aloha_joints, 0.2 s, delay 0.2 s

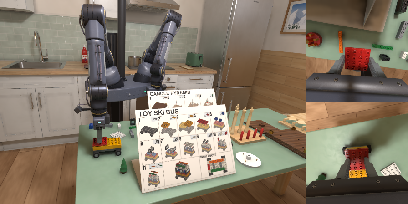R joints 19 42 -21 109 -9 19 95, 368 -403 837, 0 0 -100, -87 49 0, 38. L joints -32 52 2 119 -43 27 54, 320 2 891, 0 0 -100, -37 -93 0, 63. Torso joints 596. Base. Camera 1043 -766 1298, -65 68 -34, 70 71 6
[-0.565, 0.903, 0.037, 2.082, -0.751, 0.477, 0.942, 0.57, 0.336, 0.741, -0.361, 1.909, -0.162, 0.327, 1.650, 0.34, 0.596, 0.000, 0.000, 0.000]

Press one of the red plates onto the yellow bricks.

[-0.561, 0.901, 0.042, 2.076, -0.746, 0.486, 0.936, 0.48, 0.359, 0.803, -0.353, 1.889, -0.154, 0.284, 1.647, 0.34, 0.594, 0.000, 0.000, 0.000]
